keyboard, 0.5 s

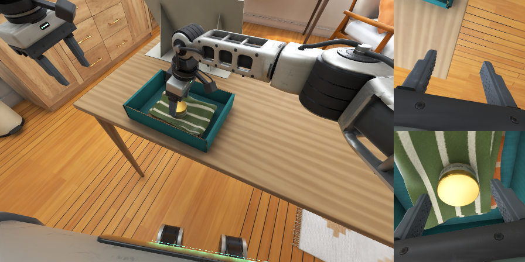R -57 396 396, -20 98 8, -38 0 -92, 80. L -296 249 356, 3 100 8, -39 9 -92, 60. Base. Head 9 54. Camera 461, 0 81 58, 100 0 0

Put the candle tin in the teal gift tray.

R> d21 r60 s17 l2 z11
